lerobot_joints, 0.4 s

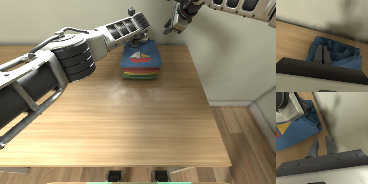R joints 92 26 -101 60 -83 46 -51, 681 -131 975, 50 32 -80, 86 -19 47, 23. L joints 76 -12 -84 23 -141 57 53, 706 30 894, 65 17 -74, 10 -99 -13, 2. Torso joints 416. Base. Head 0 54. Camera 113 0 1279, 58 0 -81, 0 -100 0
{"right_j1.pos": 92.3, "right_j2.pos": 26.4, "right_j3.pos": -100.7, "right_j4.pos": 59.9, "right_j5.pos": -83.4, "right_j6.pos": 45.9, "right_j7.pos": -51.1, "right_grip.pos": 21, "left_j1.pos": 75.7, "left_j2.pos": -11.6, "left_j3.pos": -84.2, "left_j4.pos": 23.2, "left_j5.pos": -141.3, "left_j6.pos": 56.8, "left_j7.pos": 52.9, "left_grip.pos": 2, "t1.pos": 416.1, "forward.pos": 0.0, "left.pos": 0.0, "turn_left.pos": 0.0, "pan.pos": -0.1, "tilt.pos": 54.4}

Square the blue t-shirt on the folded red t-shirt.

{"right_j1.pos": 92.3, "right_j2.pos": 26.4, "right_j3.pos": -100.7, "right_j4.pos": 59.9, "right_j5.pos": -83.4, "right_j6.pos": 45.9, "right_j7.pos": -51.1, "right_grip.pos": 21, "left_j1.pos": 75.8, "left_j2.pos": -11.7, "left_j3.pos": -84.1, "left_j4.pos": 22.9, "left_j5.pos": -141.2, "left_j6.pos": 56.7, "left_j7.pos": 52.6, "left_grip.pos": 5, "t1.pos": 416.1, "forward.pos": 0.1, "left.pos": 0.0, "turn_left.pos": 0.0, "pan.pos": -0.1, "tilt.pos": 54.4}
